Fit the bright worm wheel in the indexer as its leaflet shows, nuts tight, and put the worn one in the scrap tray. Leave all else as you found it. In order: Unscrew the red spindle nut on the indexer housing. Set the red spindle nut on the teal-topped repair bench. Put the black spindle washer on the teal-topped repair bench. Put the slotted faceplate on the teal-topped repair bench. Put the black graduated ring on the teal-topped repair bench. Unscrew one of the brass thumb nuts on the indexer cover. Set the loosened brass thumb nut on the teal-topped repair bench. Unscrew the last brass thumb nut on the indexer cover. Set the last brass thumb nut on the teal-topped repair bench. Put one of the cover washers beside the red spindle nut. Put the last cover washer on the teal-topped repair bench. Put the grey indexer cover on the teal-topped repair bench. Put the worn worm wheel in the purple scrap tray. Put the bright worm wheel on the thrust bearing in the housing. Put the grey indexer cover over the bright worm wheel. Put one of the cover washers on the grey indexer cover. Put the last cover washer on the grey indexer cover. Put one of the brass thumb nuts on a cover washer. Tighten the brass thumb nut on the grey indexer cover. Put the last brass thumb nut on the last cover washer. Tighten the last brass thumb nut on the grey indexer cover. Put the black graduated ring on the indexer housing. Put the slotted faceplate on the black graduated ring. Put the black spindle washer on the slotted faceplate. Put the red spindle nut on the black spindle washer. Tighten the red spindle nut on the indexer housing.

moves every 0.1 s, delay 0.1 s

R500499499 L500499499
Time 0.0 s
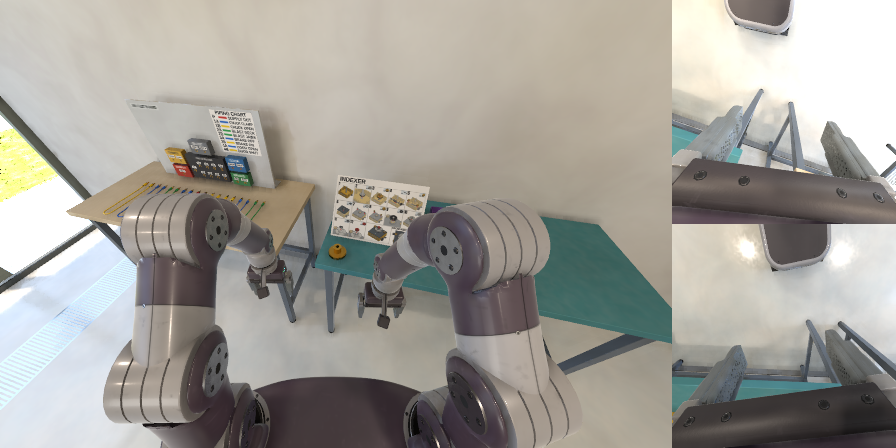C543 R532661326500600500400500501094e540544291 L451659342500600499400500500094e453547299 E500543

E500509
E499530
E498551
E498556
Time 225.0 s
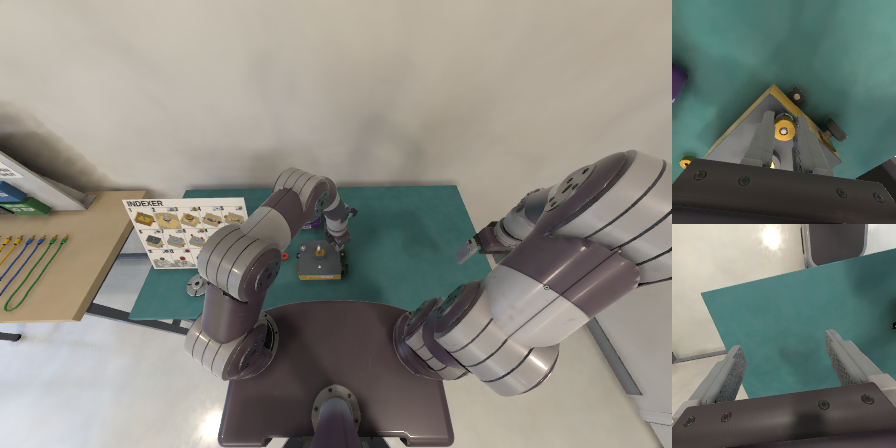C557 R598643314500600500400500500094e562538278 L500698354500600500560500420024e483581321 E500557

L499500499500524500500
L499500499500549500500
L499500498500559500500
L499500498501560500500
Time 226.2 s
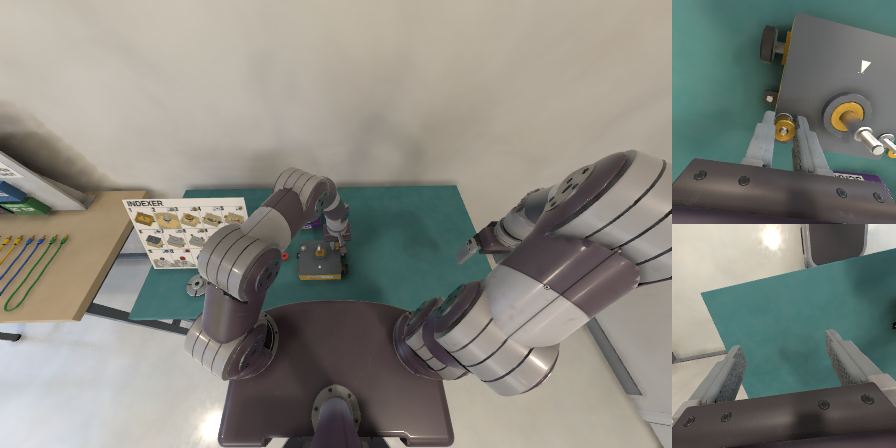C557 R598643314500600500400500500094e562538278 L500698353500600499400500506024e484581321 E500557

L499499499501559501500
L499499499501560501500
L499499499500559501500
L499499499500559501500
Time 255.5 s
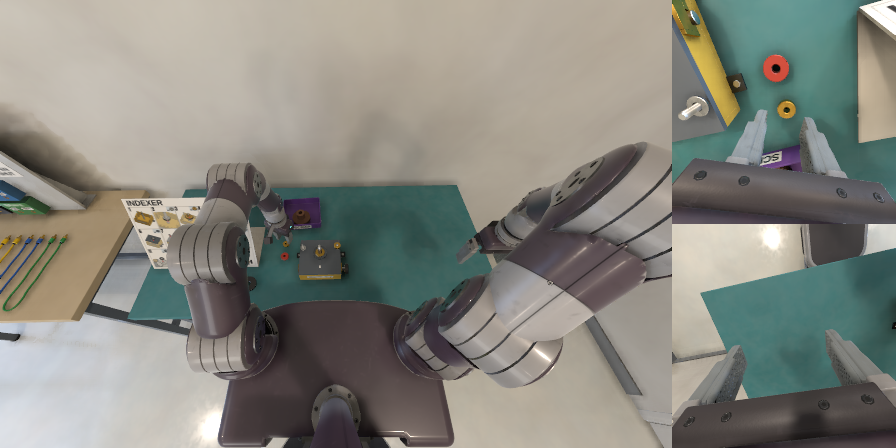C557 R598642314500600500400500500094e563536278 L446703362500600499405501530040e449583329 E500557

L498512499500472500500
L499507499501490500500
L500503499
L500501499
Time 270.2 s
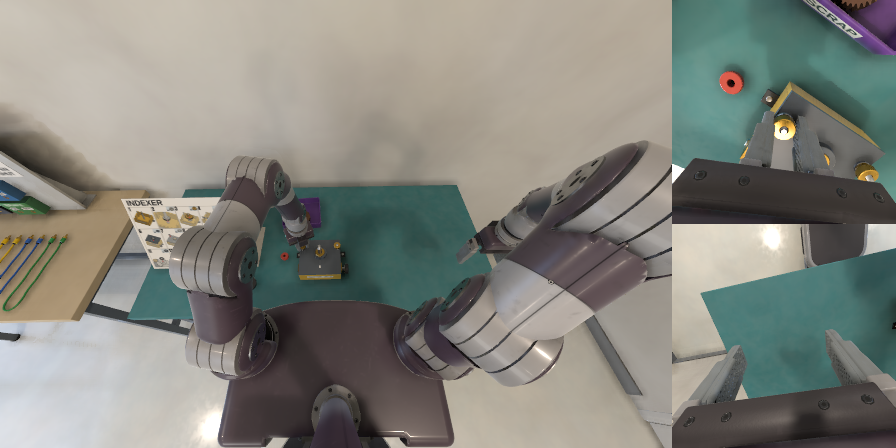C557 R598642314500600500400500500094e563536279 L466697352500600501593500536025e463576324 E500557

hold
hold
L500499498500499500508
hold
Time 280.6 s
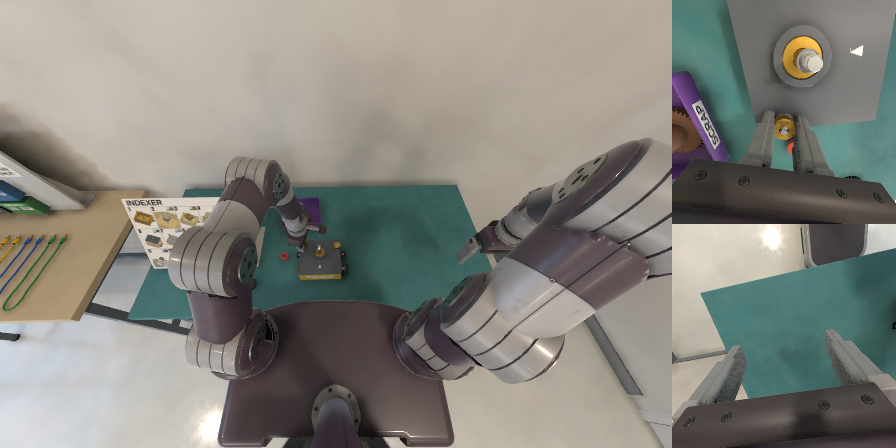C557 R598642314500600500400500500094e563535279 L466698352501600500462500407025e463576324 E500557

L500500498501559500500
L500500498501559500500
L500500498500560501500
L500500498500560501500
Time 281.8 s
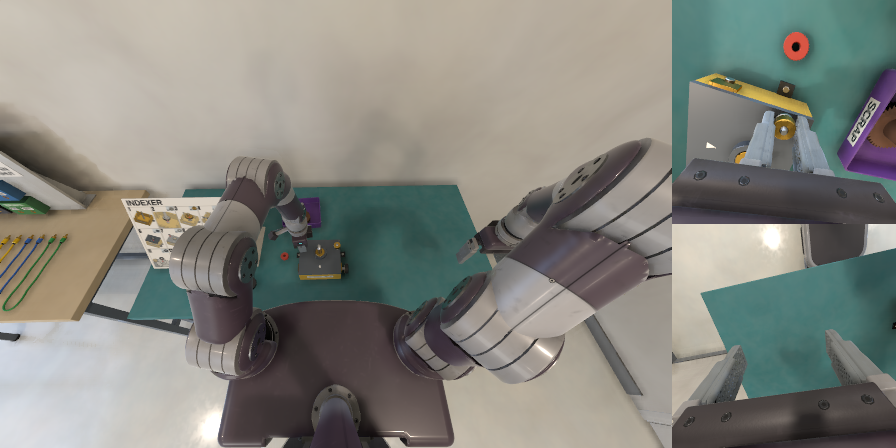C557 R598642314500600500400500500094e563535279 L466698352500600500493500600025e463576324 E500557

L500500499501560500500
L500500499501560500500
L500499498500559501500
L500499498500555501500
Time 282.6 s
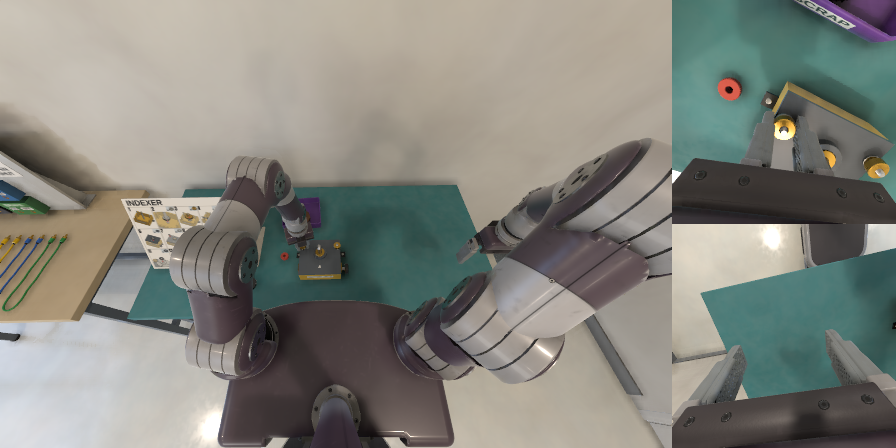C557 R598642314500600500400500500094e563535279 L466698352499600500595500531025e463576324 E500557

L500499498500499500508
hold
hold
hold
L499500500500487500500
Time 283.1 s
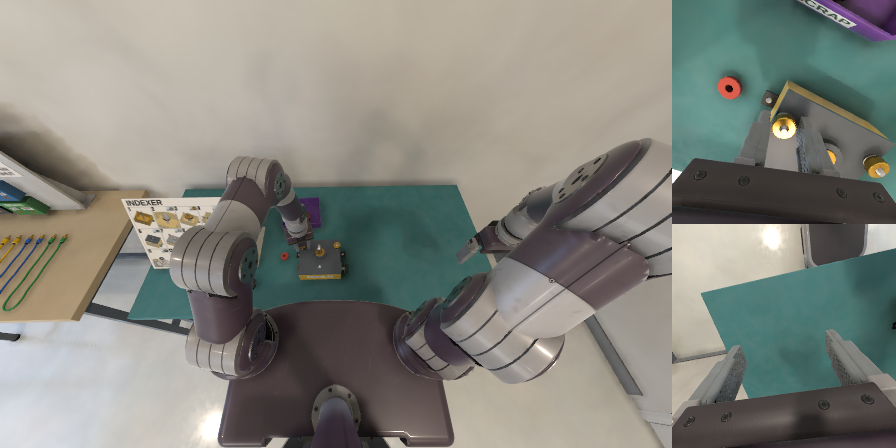C557 R598642314500600500400500500094e563535279 L466698352499600500595501532033e463576325 E500557

L499500500500463499500
L499499500500446499500
L499499499500440500500
L499499498500441500500
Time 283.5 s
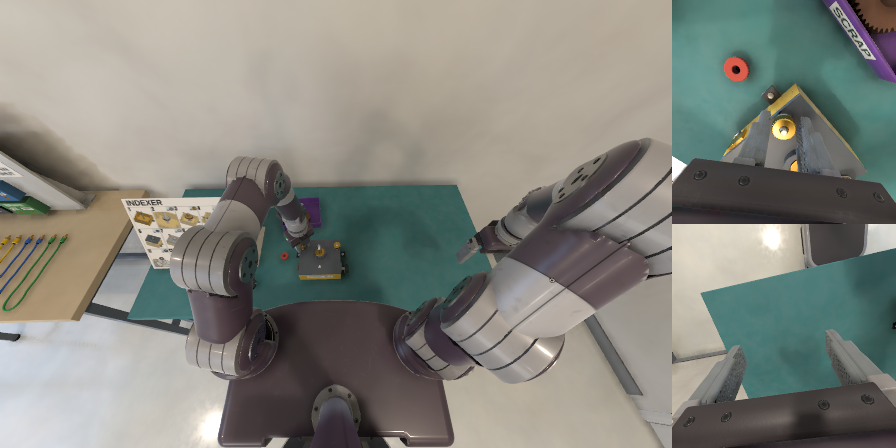C557 R598642314500600500400500500094e563536279 L466698352500600500570500571033e463576325 E500557

L500499499500441500500
L500499499500440500500
L499499499500440500500
L499499499500441500500
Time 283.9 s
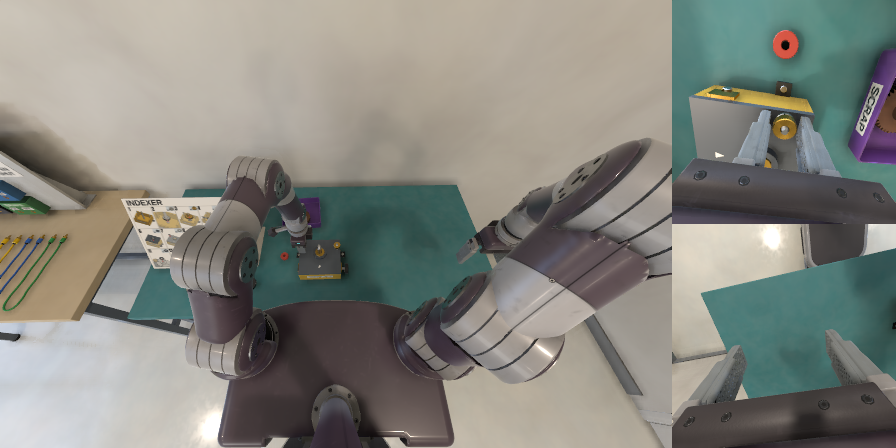C557 R598642314500600500400500500094e563536279 L466698352499600500488500599033e463576325 E500557

L499499499500441499500
L500500499500440499500
L500500499500440500500
L500499499500440500500
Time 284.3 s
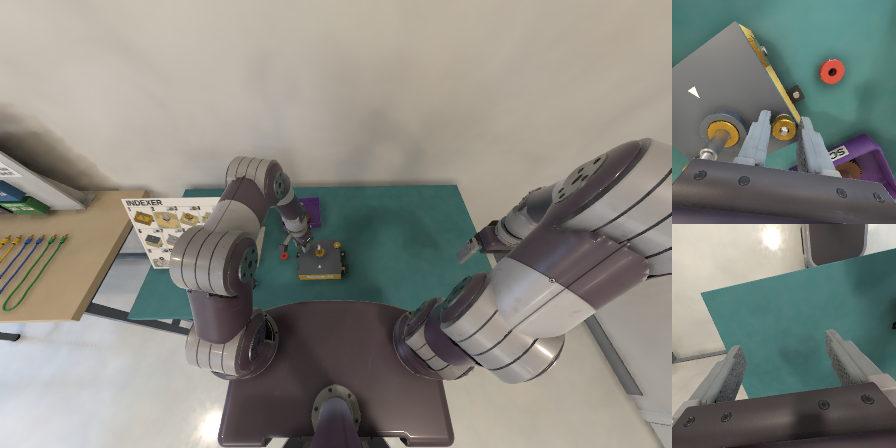C557 R598642314500600500400500500094e563536279 L466698352500600499422500562033e463576325 E500557

L499499499500440500500
L499499499500441499500
L499499499501440499500
L500499499500440500500
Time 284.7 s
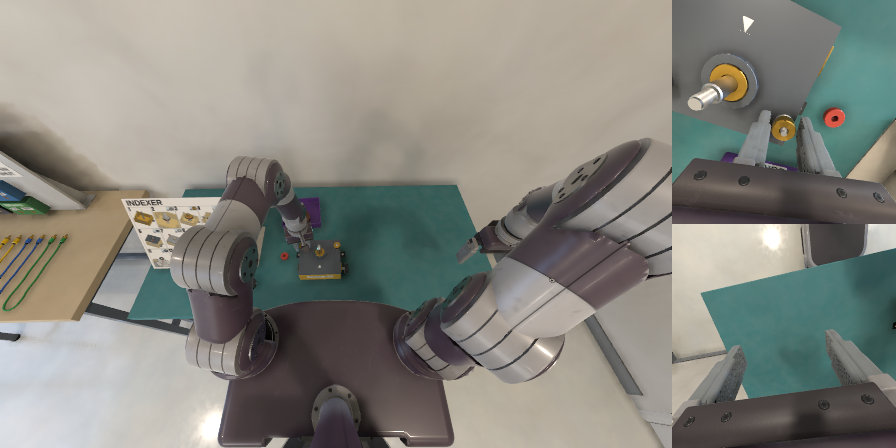C557 R598642314500600500400500500094e563536279 L466698352500600499403500477033e463576325 E500557

L500499499500441500500
L500499500500441499500
Re500499500 L499499499500440499500e499501497
L499500499500440500500
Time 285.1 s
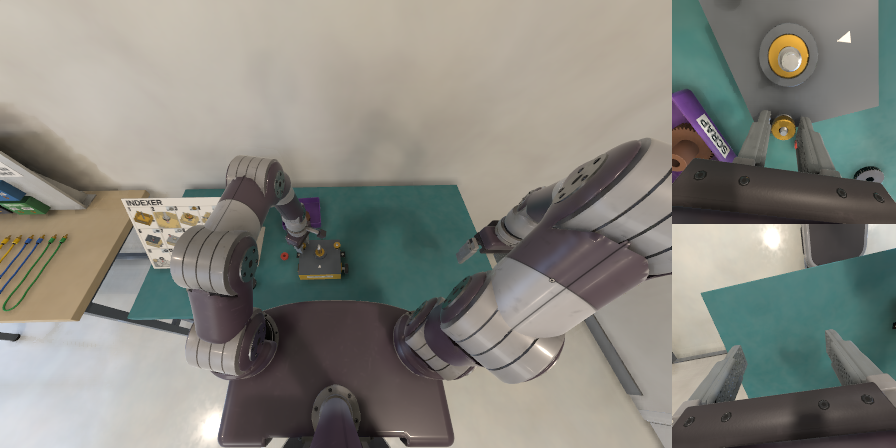C557 R598642314500600500400500500094e563536279 L466698352501600500467500406033e463576325 E500557

L499499499500441500500
L500499499500441500500
L499499499501440500500
L499500499501454500467
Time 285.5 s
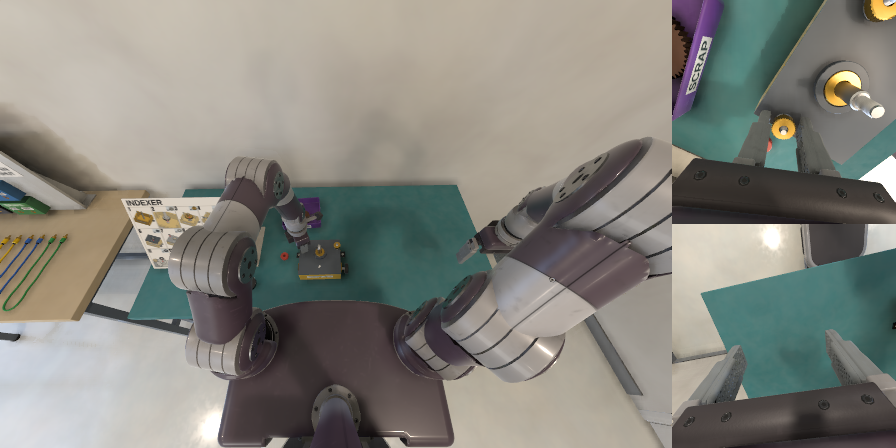C557 R598642314500600500400500500094e563535279 L466698352500600500553500415033e463576324 E500557

L499500499500477500500
L500499499
hold
L500499499500514500500
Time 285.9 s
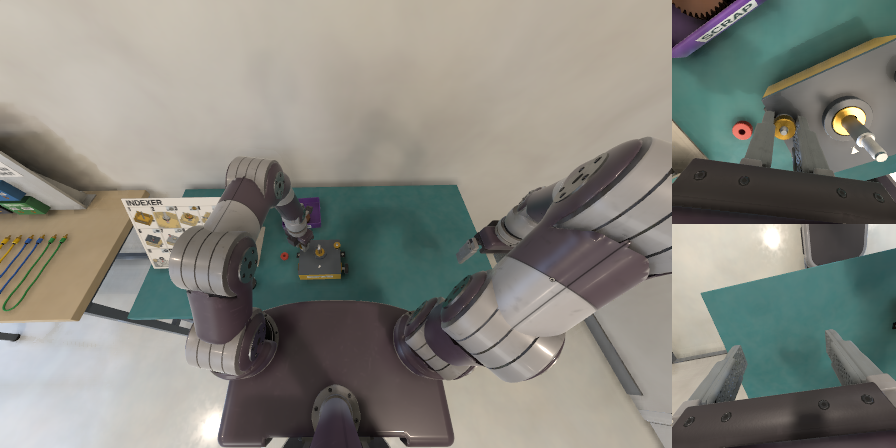C557 R598642314500600500400500500094e563535279 L466698352500600500584500445025e463576324 E500557

L500499499500538500500
L500499499500554500500
L500499499500558500500
L500499499500559500500
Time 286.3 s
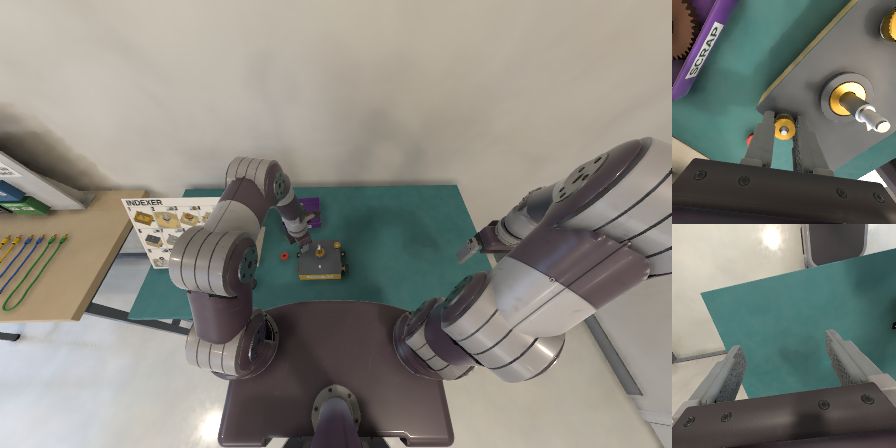C557 R598642314500600500400500500094e563535279 L466698352500600500549500413025e463576324 E500557

L500499499500560500500
L500499498500560500500
L500499498500559500500
L500499498500559500500
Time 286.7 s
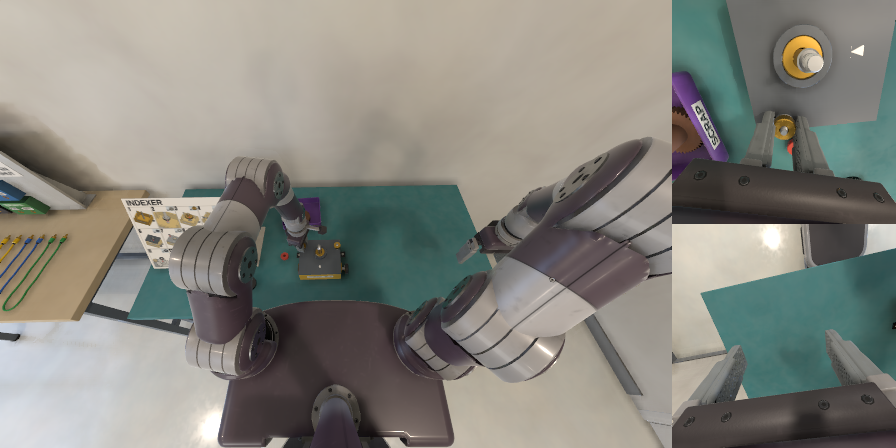C557 R598642314500600500400500500094e563535279 L466698352501600500462500407025e463576324 E500557

L500499498501560501500
L500499498501560501500
L500499498500559500500
L500499498499559500500
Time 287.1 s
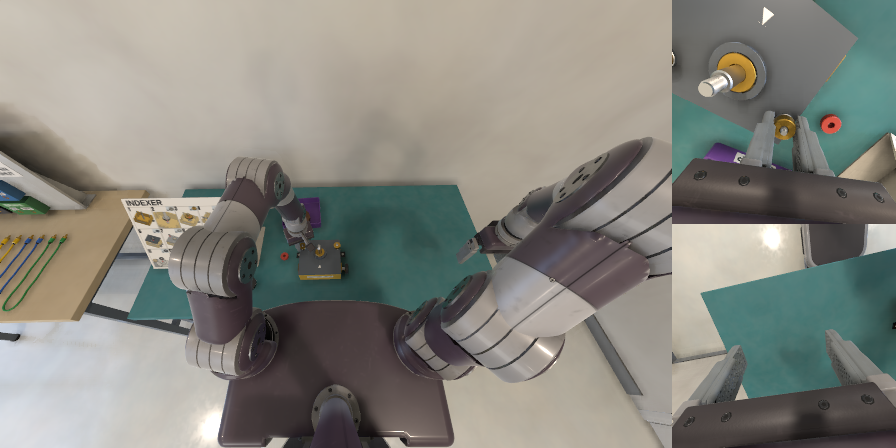C557 R598642314500600500400500500094e563535279 L466698352500600500404500472025e463576324 E500557

L500499498499560500500
L500499498500560501500
L499499498500560501500
L499499498500560501500
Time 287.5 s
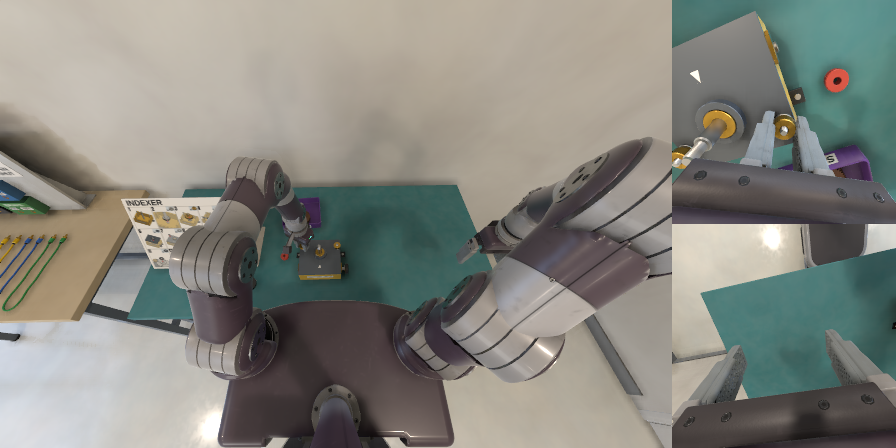C557 R598642314500600500400500500094e563535279 L466698352500600499412500547025e463577324 E500557

L499499498500560501500
L499499498500552500500
L499499499500540500500
L500499499500532500500
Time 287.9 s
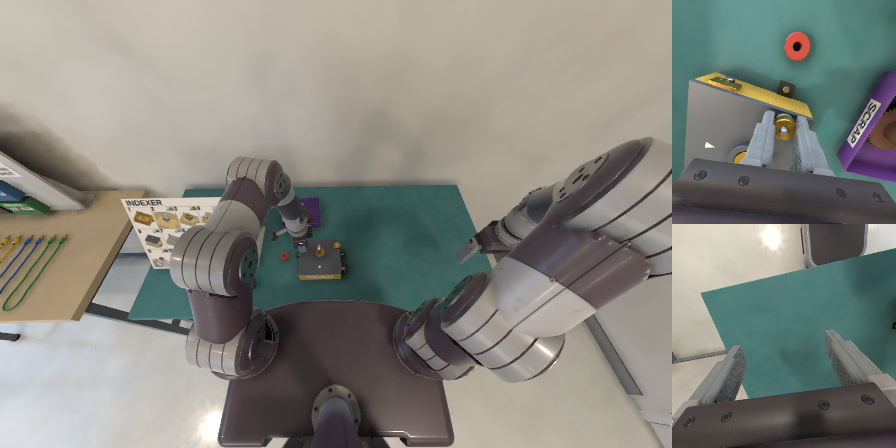C557 R598642314500600500400500500094e563535279 L466698352500600499489500599025e463576324 E500557

L500499499501530500500
L499499499501525500500
L499499499500518500500
L499499499500499500500
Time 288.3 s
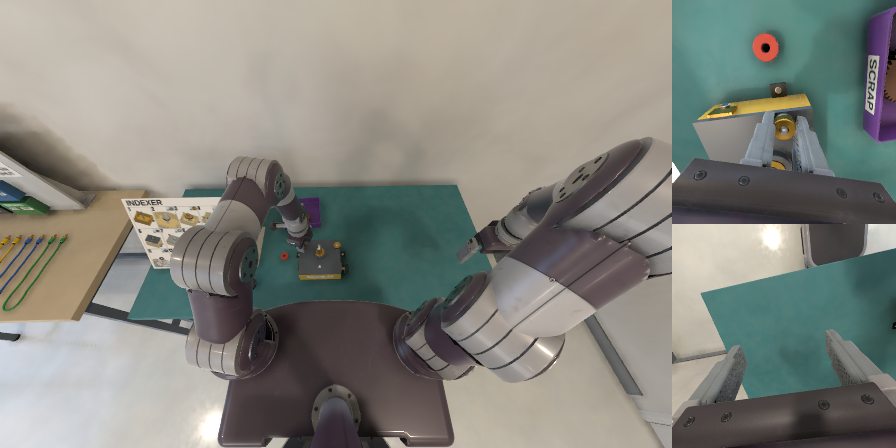C557 R598642314500600500400500500094e563535279 L466698352500600500532500595024e463576325 E500557

hold
hold
hold
hold
L500499499500511500500
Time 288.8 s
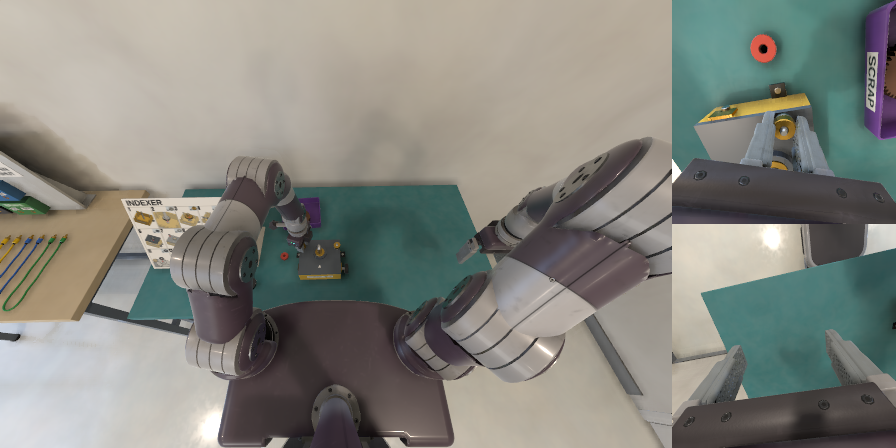C557 R598642314500600500400500500094e563535279 L466698352500600500532500595024e463576325 E500557

L500499499500524500500
L500499499500529500500
L500499499501529500500
L500499499501528500500
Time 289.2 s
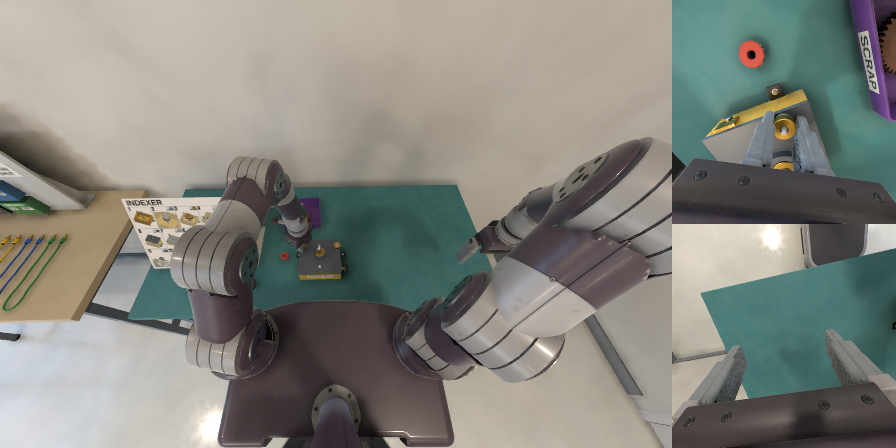C557 R598642314500600500400500500094e563535279 L466698352500600500555500583025e463576325 E500557

L499499499500525500500
L499499499500515500500
L499499499500506500500
L500499499
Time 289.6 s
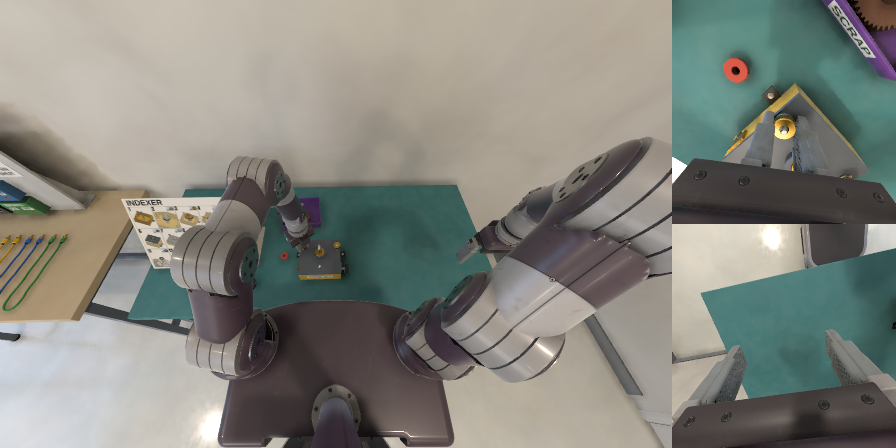C557 R598642314500600500400500500094e563535279 L466698352500600500579500561025e463576325 E500557

hold
L500499499500500500514
hold
hold
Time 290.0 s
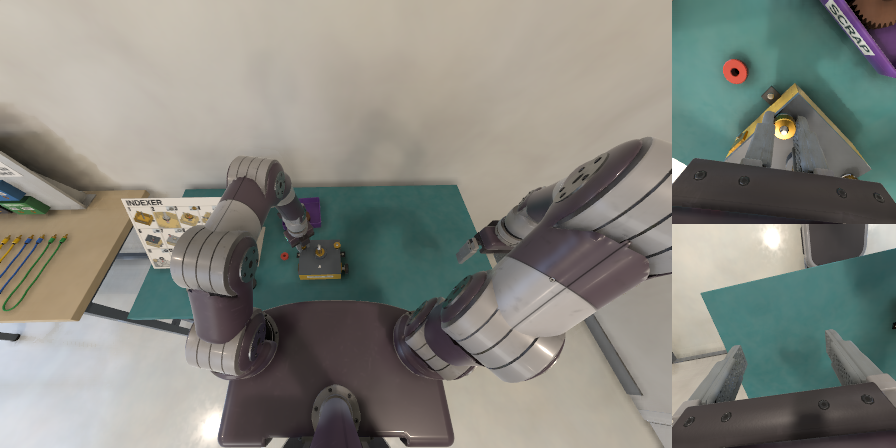C557 R598642314500600500400500500094e563535279 L466698352500600500580500560033e463576325 E500557

hold
hold
L499496499
L499492499
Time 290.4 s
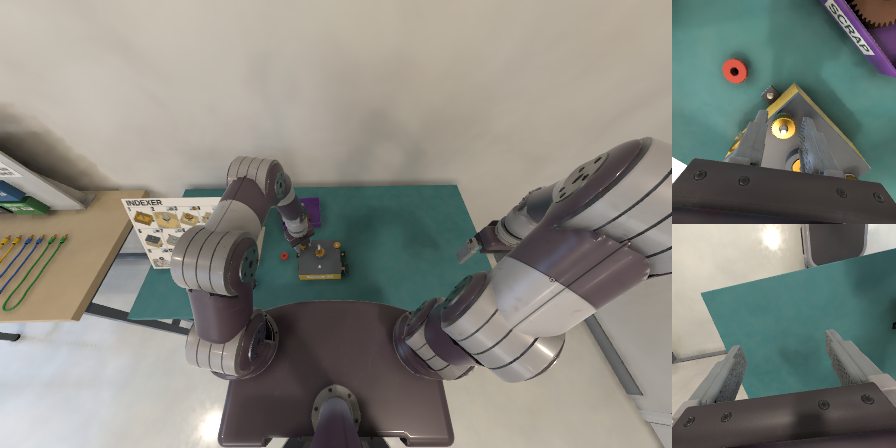C557 R598642314500600500400500500094e563535279 L466698352500600500580500560039e463576325 E500557

L499486499
L498482498500497500500
L490482494500482500500
L481485487500466499534
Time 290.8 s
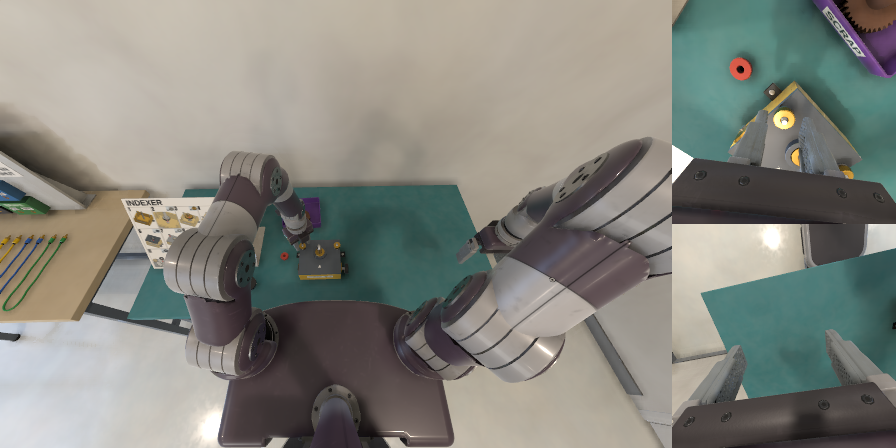C557 R598642314500600500400500500094e563535279 L466692352500600500577500564039e462572323 E500557

L470491481500459499500
L462496477500458500500
L458501474499458500500
L457504473499458500500
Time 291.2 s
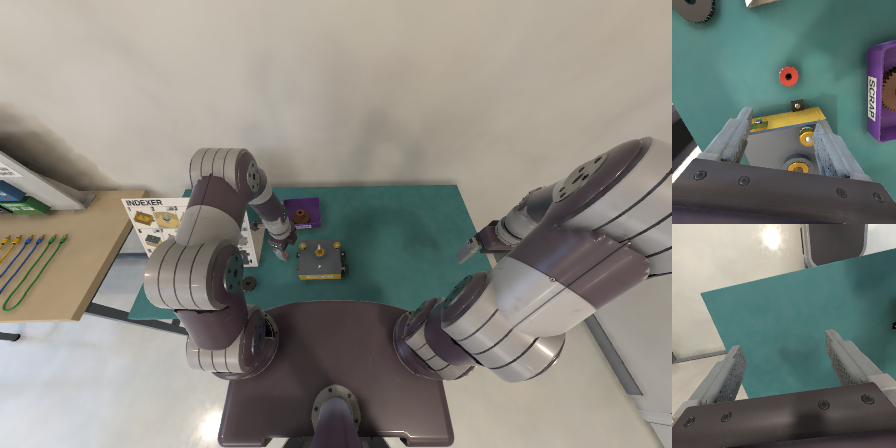C557 R598642314500600500400500500094e563535279 L452688343500600501527499596073e455566319 E500557

L457507473500458501500
L458510473500458501500
L458513473499458500500
L458515474499458500500
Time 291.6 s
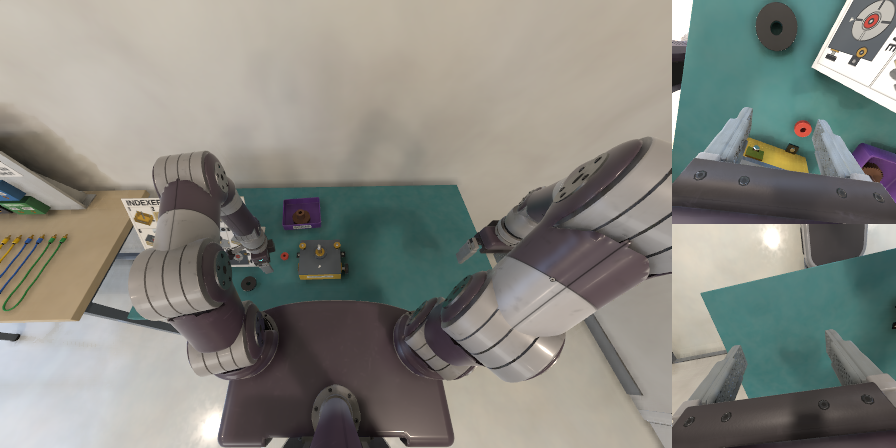C557 R598642314500600500400500500094e563535279 L437691333500600501472500596073e441567316 E500557

L461518475500458501500
Re500499500 L465520477500458501500e470519490
Re500498500 L472522481500458501500e476521491
Re500500501 L480521487500458500500e476520503
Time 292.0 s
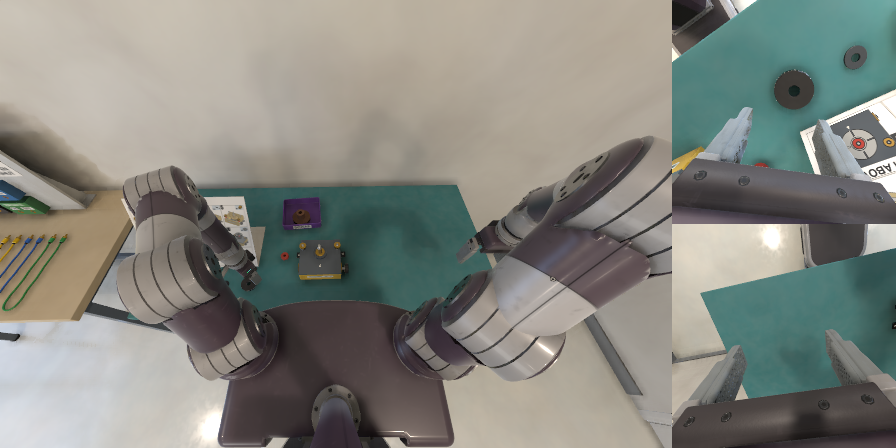C557 R598642314500600500400500500094e564535279 L420700322500600500416500555073e427573313 E500557

L488518492500457500500e482517510
L495515495500460500500
L499512497500476501500
L500508498500492501500
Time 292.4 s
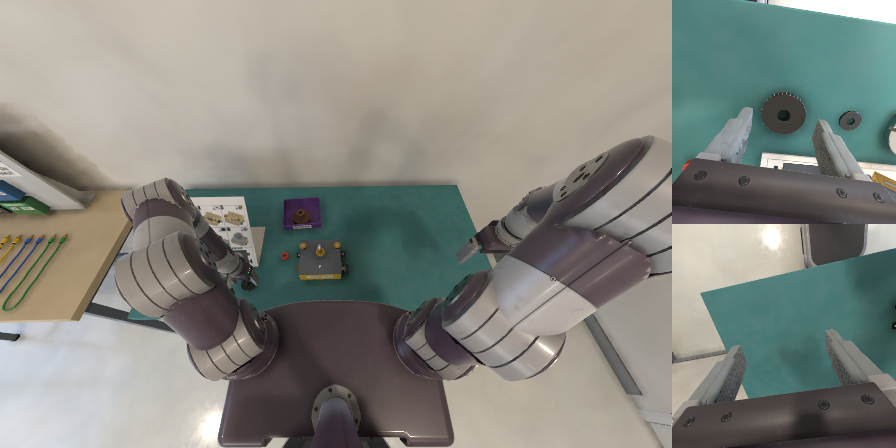C557 R598642314500600500400500500094e564535279 L415708319500600500400500499073e421580313 E500557

L500503499500499500500
L500500500
hold
hold
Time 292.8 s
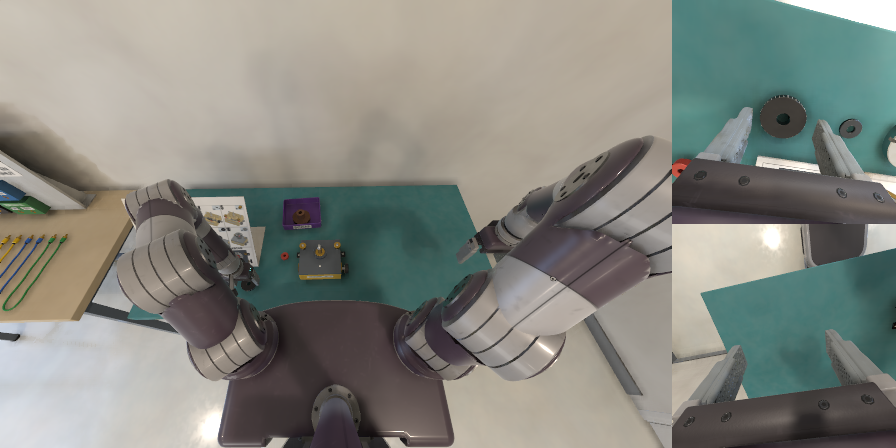C557 R598642314500600500400500500094e564535279 L415709319500600499400500496073e420582314 E500557

hold
hold
L501500499
hold
hold
L500499500
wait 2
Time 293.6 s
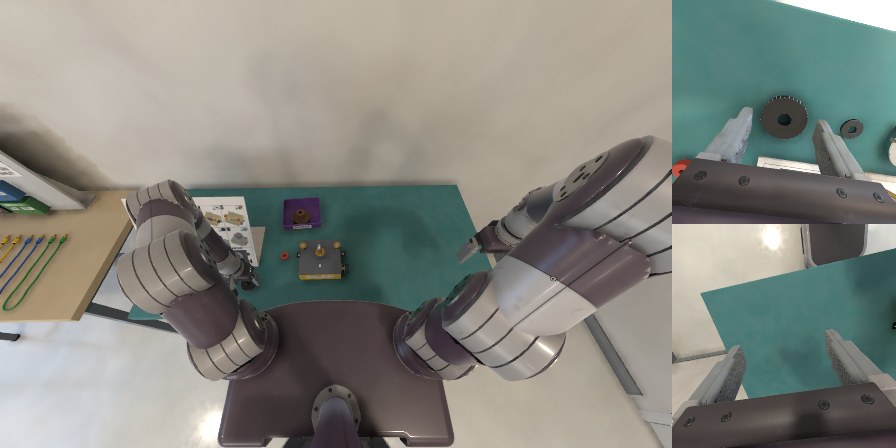C557 R598642314500600500400500500094e564535279 L415709319500600499400500496073e420583314 E500557

L500503499
L500507499
L500509500
L500509500
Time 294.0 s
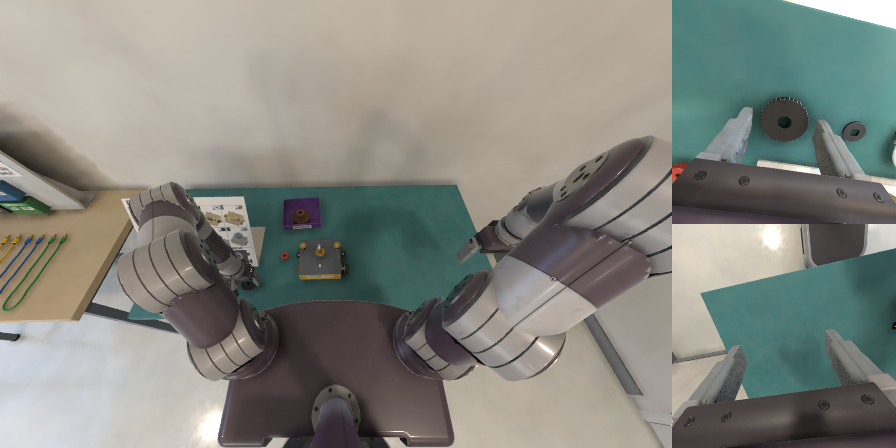C557 R598642314500600500400500500094e564535279 L415711319500600499400500496073e420584314 E500557

L501507499
L500504499
hold
hold
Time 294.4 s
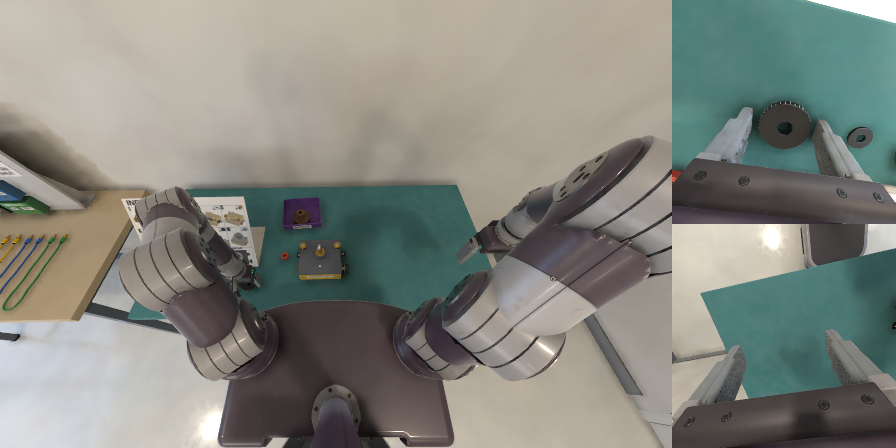C557 R598642314500600500400500500094e564535279 L415714319500600499400500496073e420587314 E500557

hold
L500499499501500500479
hold
L501499499500500500500
hold
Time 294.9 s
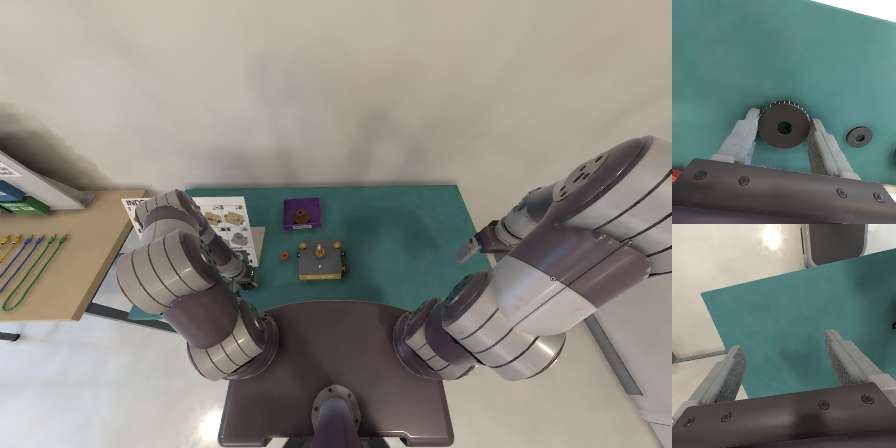C557 R598642314500600500400500500094e564535279 L415714319500600500400500496057e421588312 E500557

hold
hold
hold
L500495499
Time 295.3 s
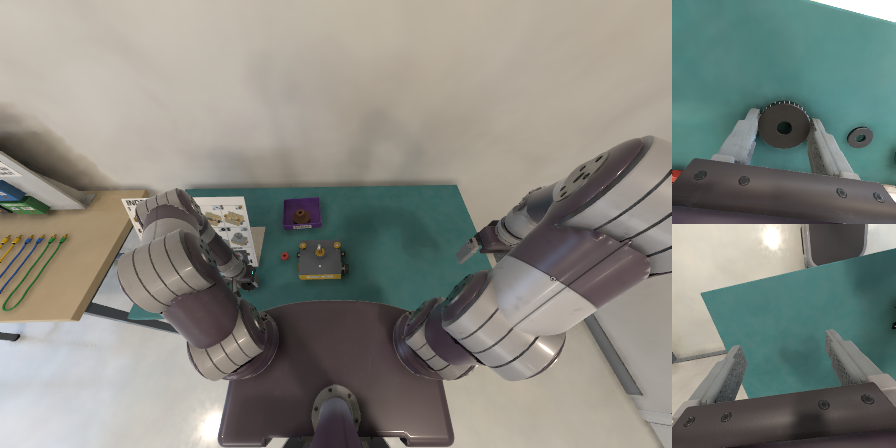C557 R598642314500600500400500500094e564535279 L416714319500600500400500496057e421588313 E500557

L500489499
L502481500
L507475502
L515470505
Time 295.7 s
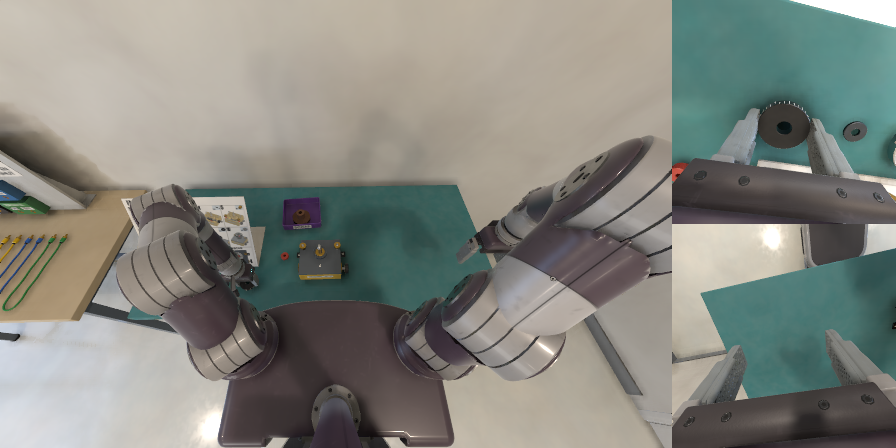C557 R598642314500600500400500500094e564535279 L416710320500600500400500496057e421583313 E500557

L524466509
L534466513
L542468516
L547471518
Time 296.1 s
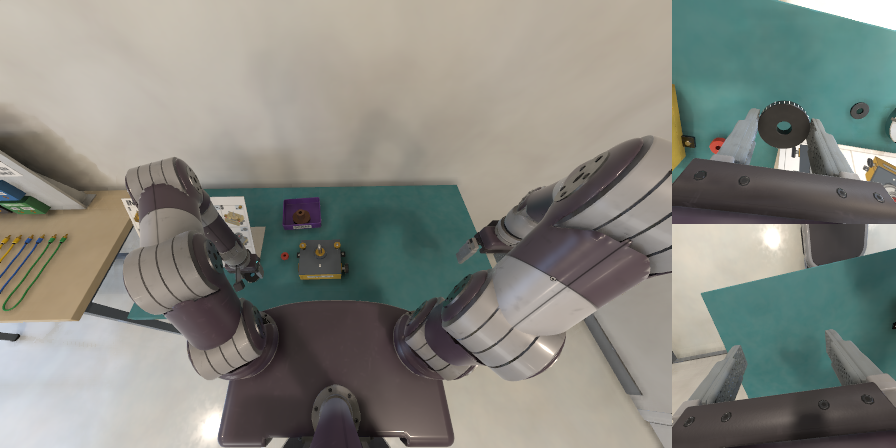C557 R598642314501600500400501500094e564535279 L426696323499600500400499496057e430569317 E500557

L547474519
L536482514
L523489510
L517492509
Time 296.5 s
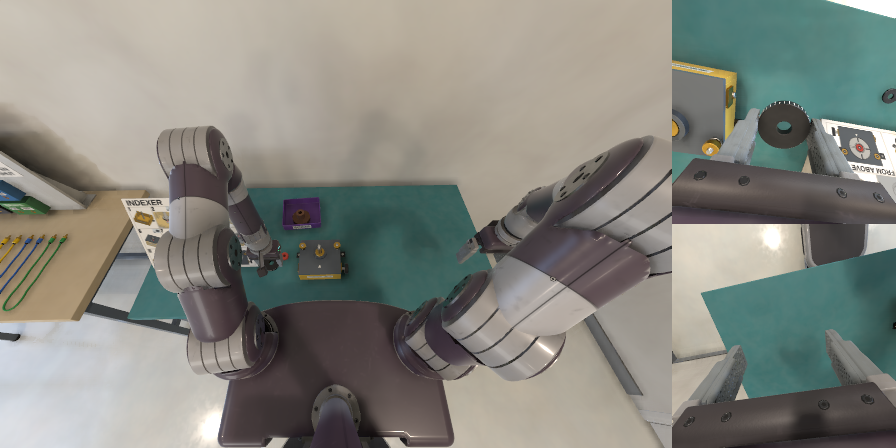C557 R598642314500600500400500500094e563535279 L443686330499600500400499496057e445559323 E500557

L516492508
L517493506500500499500
L518493506
L529489511
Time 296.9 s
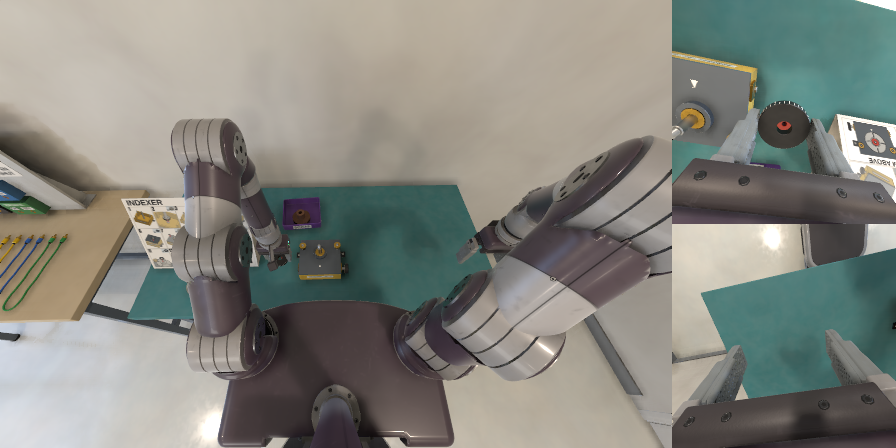C557 R598642314500600500400500500094e564535279 L451684333500600500400500496057e452557324 E500557

L543486517
L550487519
L549490519
L543495515
